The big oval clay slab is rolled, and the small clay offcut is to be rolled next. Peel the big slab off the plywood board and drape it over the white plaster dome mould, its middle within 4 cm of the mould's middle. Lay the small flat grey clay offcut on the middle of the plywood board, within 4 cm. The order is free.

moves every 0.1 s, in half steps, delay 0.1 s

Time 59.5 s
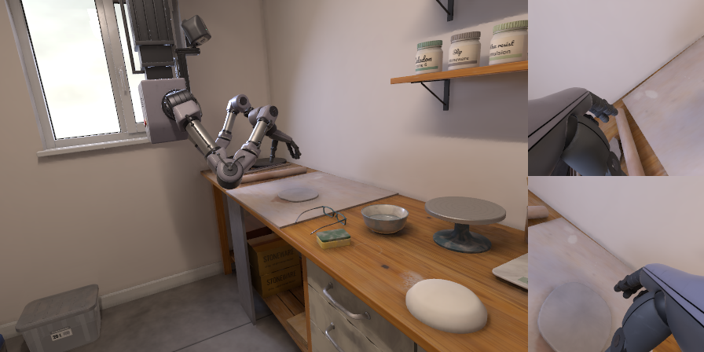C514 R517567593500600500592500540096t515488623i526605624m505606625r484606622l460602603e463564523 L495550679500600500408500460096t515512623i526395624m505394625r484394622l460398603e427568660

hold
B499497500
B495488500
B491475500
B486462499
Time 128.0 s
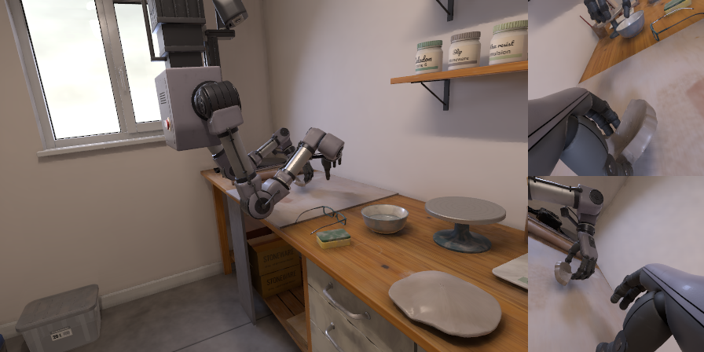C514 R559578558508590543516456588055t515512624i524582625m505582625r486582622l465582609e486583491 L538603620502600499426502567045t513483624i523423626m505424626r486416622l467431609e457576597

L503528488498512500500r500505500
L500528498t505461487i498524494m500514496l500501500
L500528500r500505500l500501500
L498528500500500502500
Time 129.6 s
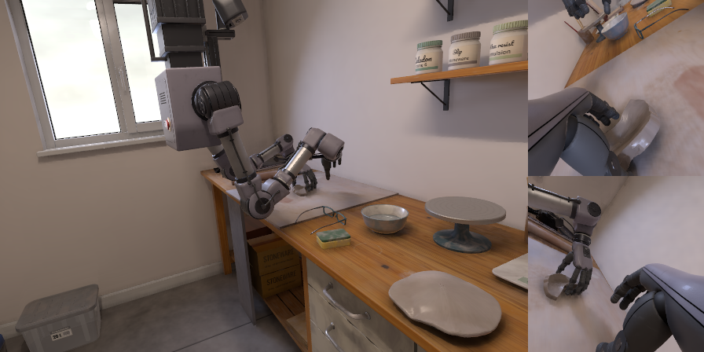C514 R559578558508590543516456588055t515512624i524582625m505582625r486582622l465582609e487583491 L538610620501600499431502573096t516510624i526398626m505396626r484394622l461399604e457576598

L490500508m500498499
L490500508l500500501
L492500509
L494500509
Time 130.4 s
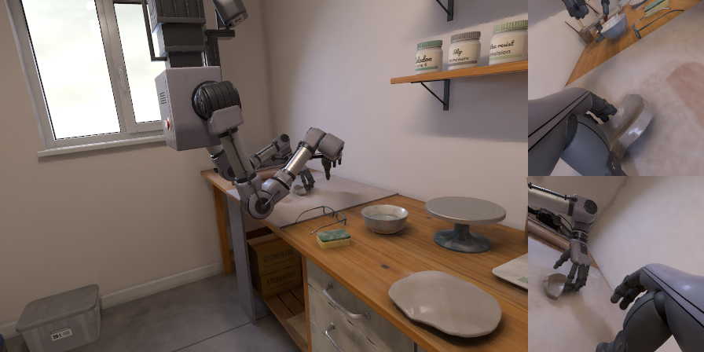C514 R559578558508590543516456588055t515512624i524582625m505582625r486582622l465582609e486583491 L534610623501600499431502572096t515512623i526394624m505394625r484392621l461400604e454577601

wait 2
L500500500
Li500501500
hold
L500498500t500499501i500502501m500502500r500503500l500502501
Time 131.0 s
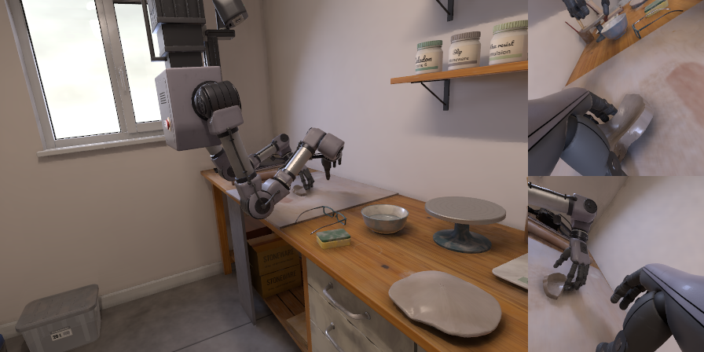C514 R559578558508590543516456588055t515512624i524582625m505582625r486582622l465582609e486583491 L534610623501600499431502572096t515512623i526394624m505394625r484393622l461400604e453577601

L503490497t500495501i499505501m500505500r501506500l501505502
L508482493t500492501i499508501m500508500r501508500l501507503
L510474490500498500500t499490501i499510501m500510500r501509500l501507503
L511472488500496500500t500489501i499510500m500510500r501510500l501506502
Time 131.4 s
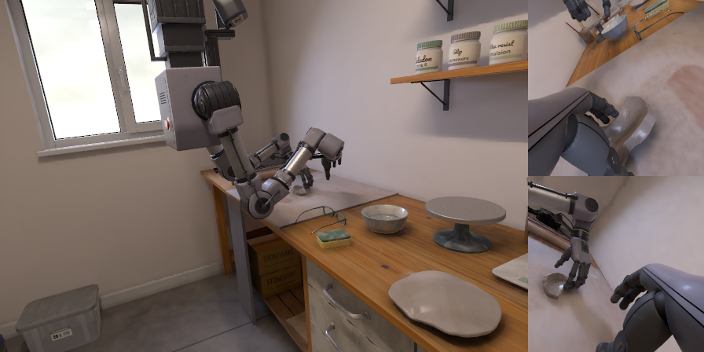C514 R559578558508590543516456588055t515512624i524582625m505582625r486582622l465582609e486583491 L535607622501600499431502572091t515507624i525402625m505401625r485401622l463409608e455576600

L507476485500494500500t500492500i499510500m500511500r501511500l501507501
L504480482500494500500i499510500m500511500r501511500l502509500
L499486484500492500500t500498498i499510500m500511500r501510500l502509500
L499490484500492500500t500495500i499510500m500510500r501510500l502509500
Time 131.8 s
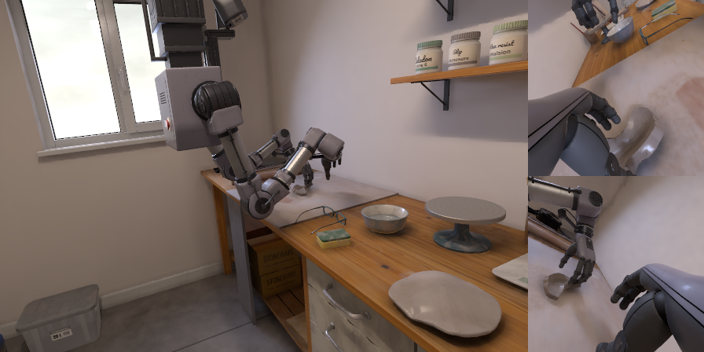C514 R559578558508590543516456588055t515512624i524582625m505582625r486582622l465582609e486583491 L536602619501600499428502569067t515497624i524415626m505415625r486415622l465419610e456576596

L497494483500492500500t500491500i499511500m500510500r501511500l502509500
L495498485500492500500t499489500i499511500m500511500r501511500l502510500
L495500487500492500500t500489500i499511500m500511500r501511500l501503500
L494502489500492500500t500489500i499505500m500505500r500505500l501504500
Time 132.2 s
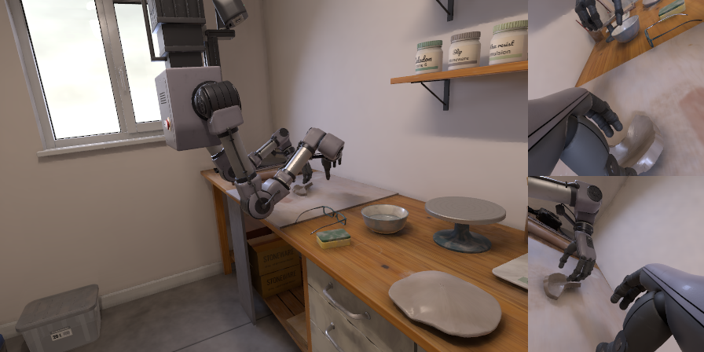C514 R559578558508590543516456588055t515512624i524582625m505582625r486582622l465582609e486583491 L535601616501600499424502565043t515486624i523429626m505428625r487428622l467431610e455577591

L495504493500492500500t500489500i500504500m500504500r500504500
L495506493t500498500i500503500
L497506495500498500500t501488497i499509498m500506499
L500508500t500498500i500501500m500501500
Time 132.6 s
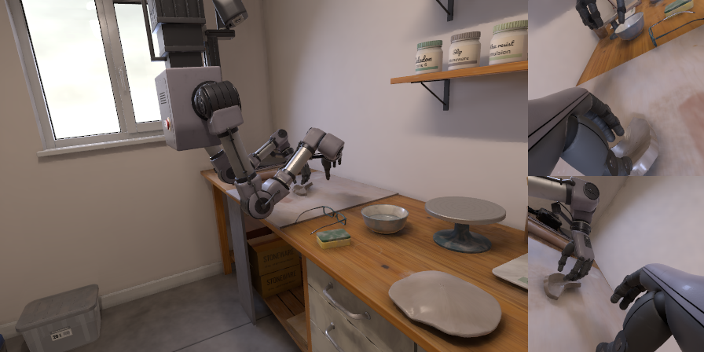C514 R559578558508590543516456588055t515512624i524582625m505582625r486582622l465582609e486583491 L534602614501600499421502561027t515477624i522435626m505434625r488434622l468433610e454578588

L500512502t500499500
L500514500t500493498i500502499m500501499
L500516498t500499500i500498500m500499500
L500516500
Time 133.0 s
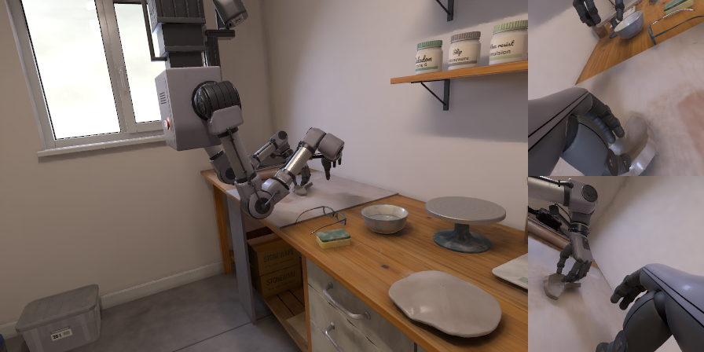C514 R559578558508590543516456588055t515512624i524582625m505582625r486582622l465582609e486583491 L535604614502600499421502561017t516469623i522438625m505436625r488434622l468433610e453578588

L500514500
L500512500t499502501
L498512500
L498512500
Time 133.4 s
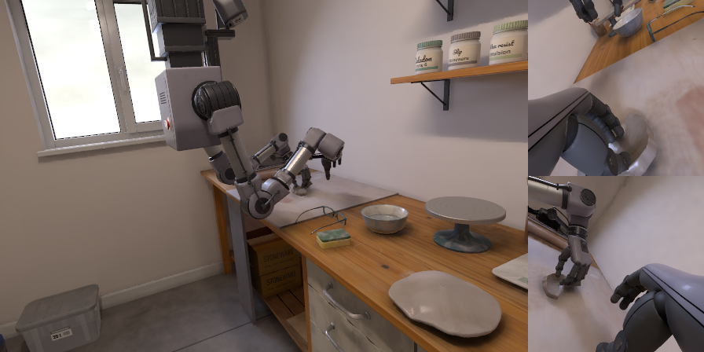C514 R559578558508590543516456588055t515512624i524582625m505582625r486582622l465582609e486583491 L535606614502600499421502561021t516471624i522435625m505435625r488434622l468433610e453578588

Lt499502501
hold
L496510501t499502501r500501500
hold
Lt499504501i500498500m500498501r500499499l500498500
L496514501t499508500i500495500m500494501r500495499l499495500
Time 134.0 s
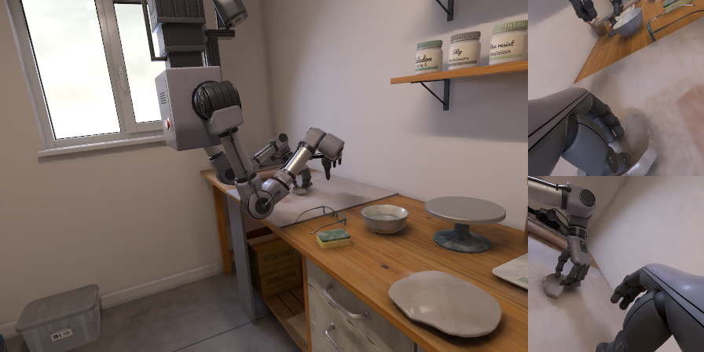C514 R559578558508590543516456588055t515512624i524582625m505582625r486582622l465582609e486583491 L535607614502600499421502561023t516472625i522434625m505435625r488434622l468433610e453578588

L493516503t498510500i500495500m500492501r499493500l499495500
L493518505t498510500m500491501
L493518505t498510500r500496500
L493518503t498510501m500493502r500497500
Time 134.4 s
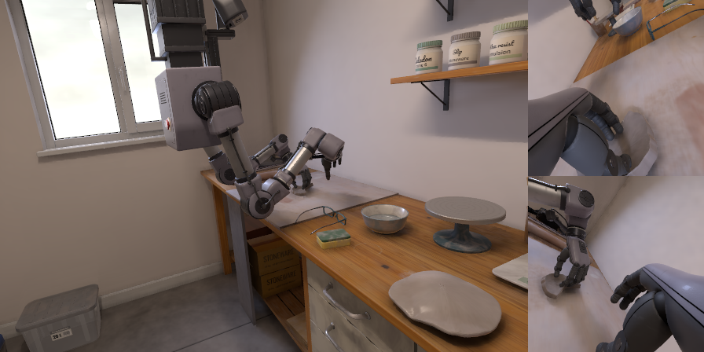C514 R559578558508590543516456588055t515512624i524582625m505582625r486582622l465582609e486583491 L534608615502600499421502561030t516474624i523429625m505430624r487427621l467428610e452579589

L491520502t498511501
L491520504t498511501
L491522504t498511501r500500501
Lt498507501r500500501l500501500
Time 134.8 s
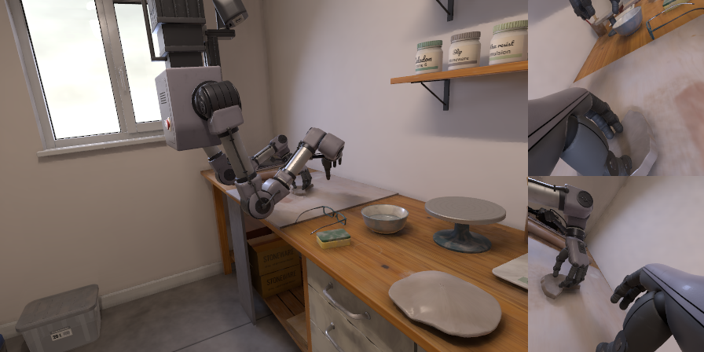C514 R559578558508590543516456588055t515512624i524582625m505582625r486582622l465582609e486583491 L534608615503600499421503561033t516476623i523428625m505428624r487425621l467428610e451579589

L491524502t499498501i500503500m500499501r500504500l501504500
Lt500493499i500506499m500501500r501508500
L491524502t500490498i499508498m500503500
Lt500492498r500502499
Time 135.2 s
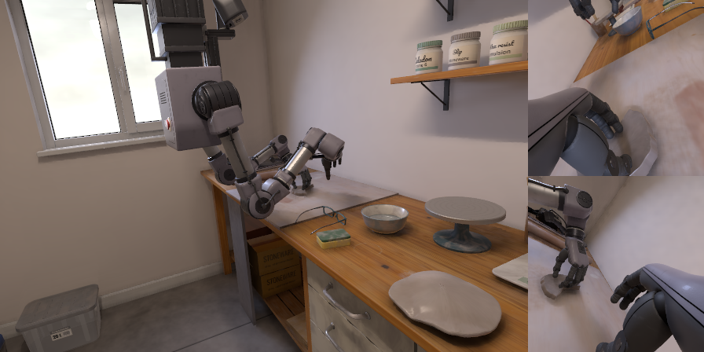C514 R559578558508590543516456588055t515512624i524582625m505582625r486582622l465582609e486583491 L534609615503600499421503561028t516473623i522432625m505428624r487426622l468432610e451579589

Lt499495500i500502500r500503499l500501500
Lt499497500i500499501m500502500r500502499
Lt499499501i500498501r500501500l500501500
L492522500t499500501m500502501l500501500
L494512501t499501500i500498500r500501500
L494500499r500501500l500501500
